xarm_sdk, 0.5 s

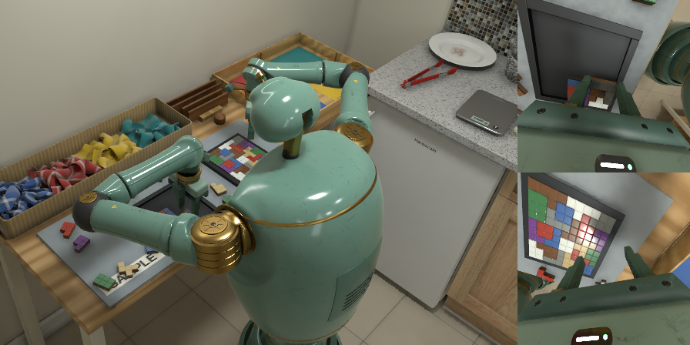R 498 -320 93, 0 0 -100, 61 -79 0, 72. L 391 57 64, 1 0 -100, -100 -1 -1, 47. Base. Camera -439 812 1215, 46 -59 -67, -73 -67 9
right.set_servo_cartesian([498.5, -319.5, 92.9, -179.9, 0.1, 37.7])
right.set_gripper_position(555)
left.set_servo_cartesian([390.7, 57.0, 63.8, -179.7, -0.2, -89.6])
left.set_gripper_position(363)
base.move(0.0, 0.0, 0.0)

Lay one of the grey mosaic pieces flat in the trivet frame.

right.set_servo_cartesian([498.6, -319.6, 92.9, -180.0, 0.2, 37.7])
left.set_servo_cartesian([388.1, 61.5, 54.6, -180.0, -0.1, -90.1])
left.set_gripper_position(343)
base.move(0.2, 0.2, 0.0)
